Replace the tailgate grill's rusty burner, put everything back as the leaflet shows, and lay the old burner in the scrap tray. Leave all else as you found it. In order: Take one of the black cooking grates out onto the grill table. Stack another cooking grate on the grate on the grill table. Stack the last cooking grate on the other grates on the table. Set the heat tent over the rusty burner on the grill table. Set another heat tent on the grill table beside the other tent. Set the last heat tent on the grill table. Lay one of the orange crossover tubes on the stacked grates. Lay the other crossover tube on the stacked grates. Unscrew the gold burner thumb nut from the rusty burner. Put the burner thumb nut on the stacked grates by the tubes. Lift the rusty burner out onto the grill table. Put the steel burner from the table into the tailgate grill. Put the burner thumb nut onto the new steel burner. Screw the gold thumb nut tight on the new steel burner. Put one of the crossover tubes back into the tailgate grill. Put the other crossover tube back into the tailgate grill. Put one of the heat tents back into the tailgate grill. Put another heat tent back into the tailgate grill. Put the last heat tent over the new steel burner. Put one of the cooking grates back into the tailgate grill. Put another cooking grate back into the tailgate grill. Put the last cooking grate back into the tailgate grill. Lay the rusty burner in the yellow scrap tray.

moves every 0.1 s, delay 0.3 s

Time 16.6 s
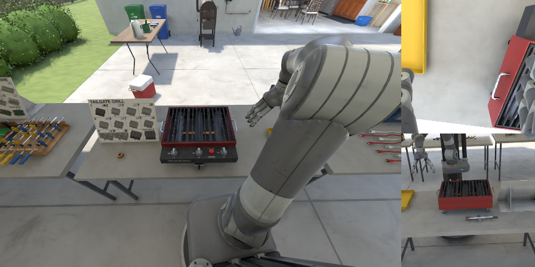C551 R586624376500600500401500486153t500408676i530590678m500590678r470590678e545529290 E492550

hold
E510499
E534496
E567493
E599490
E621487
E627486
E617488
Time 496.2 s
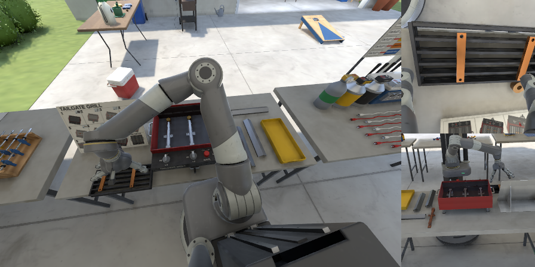C556 R406664305483599498402483487153t500407676i530625657m500590678r470622659e503565345 E485555

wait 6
R501504500t500504500m500496500r500502498
R501508500t500509500m500491500
R501510500t500511500m500489500
R501510500t500510499m500490499r500503497
R501510500t500509499m500490499e498507505
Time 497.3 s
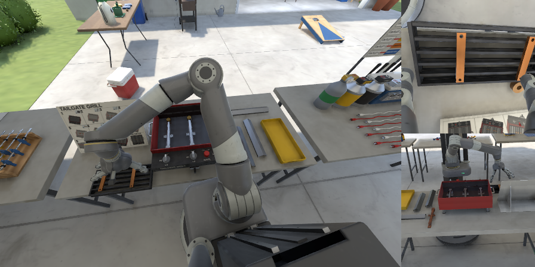C556 R407666305483599498402483487153t500410677i530625657m500588679r470622659e503566345 E485555

R501510500t500507499m500489499
R501510500t500506500m500488500
R500509500t500506500m500487500
R500509500t500507500m500487500
R501510501t500508499m500488500
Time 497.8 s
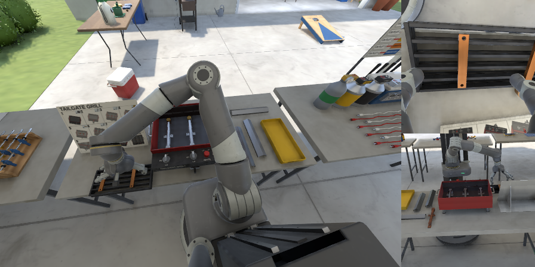C556 R407672306483599498402483488123t500424676i530625657m500570678r470621660e501569347 E485555

R501510500t500508499m500488500
R500509500t500509500m500488497
R500509500t500509500m500488492
R500509500t500510500m500487486
R500509500t500510500m500487485
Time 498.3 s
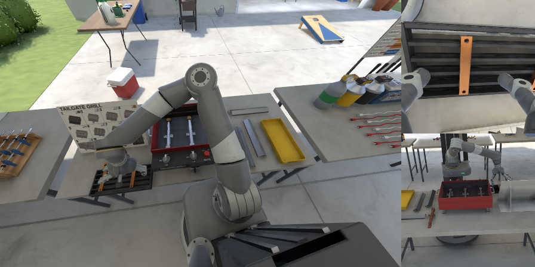C556 R407677306483599498402483487095t500434676i530625657m500552678r470621660e500571348 E485555

R500508500t500510500m500489490
R500505500t500510498m500490495
Rt500512491m500497499
Rt500512488m500495500
Rt500512484m500497500
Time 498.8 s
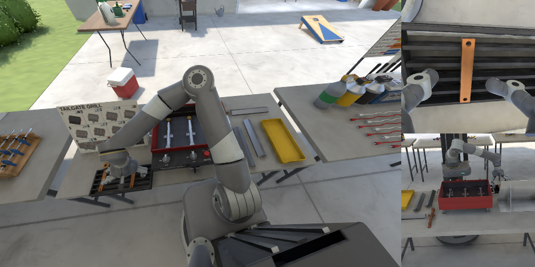C556 R407682306483599498402483487062t500447676i530625657m500532661r470621660e498573348 E485555

Rt500512489
Rt500509493
Rt500507498
Rt500501502m500499500
Rt500498503i500497503m500491496r500502498
